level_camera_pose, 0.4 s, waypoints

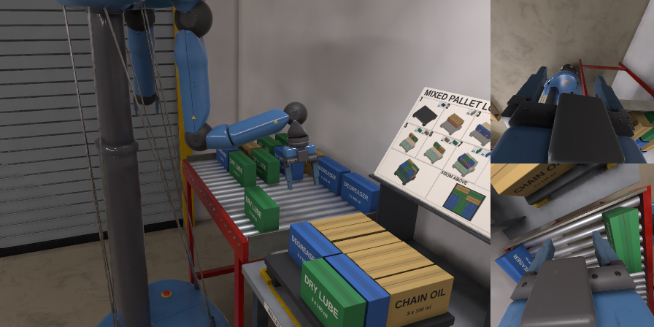R 189 520 1248, 14 98 -15, -98 12 -14, 76. L -505 503 2143, 0 100 0, 97 0 25, 94. Base. Camera 687, 0 34 94, 100 -1 0
R547630562514598485402512486076 L374626786500600500597500525094 B500500500

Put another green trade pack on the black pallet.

R543632603510599492402509484076
